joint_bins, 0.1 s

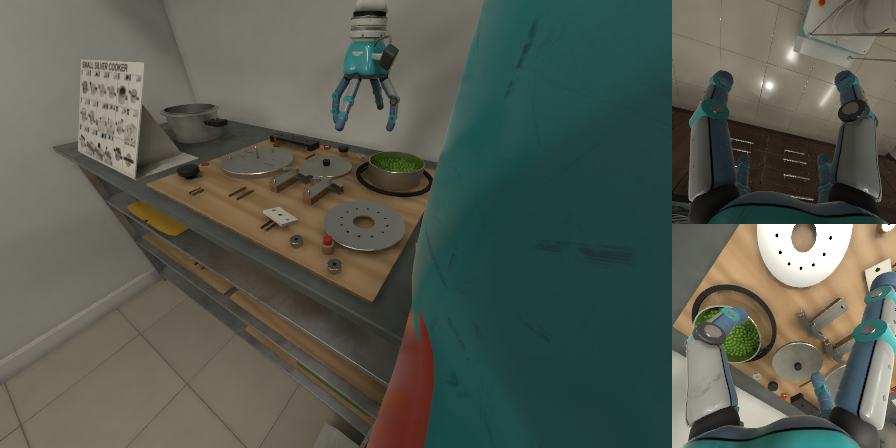R joints 71 110 -90 116 99 -66 18, 317 -524 177, 0 0 -100, 100 1 0, 102, tips 0 -57 123, 96 0 108, 0 58 124, -96 0 108. L joints 64 83 -69 140 -95 80 -48, 299 298 169, 0 0 -100, -50 -87 0, 126, tips 0 73 123, 73 0 123, 0 -73 123, -73 0 123. Torso joints 506. Base. Head -60 38. Camera 119 -75 292, 39 -68 -62, -87 -50 0

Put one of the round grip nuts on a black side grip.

128 123 131 137 122 127 141 180 128 130 128 128 128 128 128 127 128 128 128 128 128 128 128 128 128 128 128 255 128 128 128 128 128 128 128 128 128 128 128 128 128 128 128 128 128 128
